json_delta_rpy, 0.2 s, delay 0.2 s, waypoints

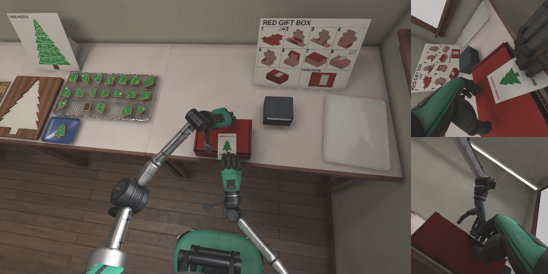R 527 -35 881, 91 15 -39, 39 7 92, 13, tips 15 31 125, 21 58 124, 3 60 125, -12 57 120, -28 64 109. L 659 3 908, 27 24 -93, -38 92 12, 69, tips 15 -5 124, 21 -89 125, 4 -89 125, -12 -90 122, -28 -91 109. Base. Camera 267 -93 1764, 36 16 -92, 13 -98 -12

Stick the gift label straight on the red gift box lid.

{"right": {"position": {"x": -2.8, "y": -3.0, "z": 4.8}, "rotation": {"roll": 0.9, "pitch": -3.0, "yaw": -0.2}, "grip": 0.05, "thumb": {"thumb_x": -0.1, "thumb_y": 0.1, "thumb_z": 0.0}, "index": {"index_x": 0.1, "index_y": -5.4, "index_z": -2.2}, "middle": {"middle_x": 1.7, "middle_y": -10.5, "middle_z": -5.9}, "ring": {"ring_x": 0.1, "ring_y": 4.9, "ring_z": 1.7}, "little": {"little_x": 0.2, "little_y": -0.6, "little_z": -0.1}}, "left": {"position": {"x": 1.6, "y": 0.4, "z": -1.5}, "rotation": {"roll": 0.3, "pitch": 0.3, "yaw": 0.1}, "grip": 0.73, "thumb": {"thumb_x": 0.1, "thumb_y": 0.2, "thumb_z": 0.0}, "index": {"index_x": 0.2, "index_y": -0.3, "index_z": 0.4}, "middle": {"middle_x": 0.0, "middle_y": -0.1, "middle_z": 0.0}, "ring": {"ring_x": 0.0, "ring_y": -0.2, "ring_z": 0.0}, "little": {"little_x": 0.1, "little_y": -0.1, "little_z": 0.2}}, "base": {"forward": -0.6, "left": 0.0, "turn_left": 0.0}}
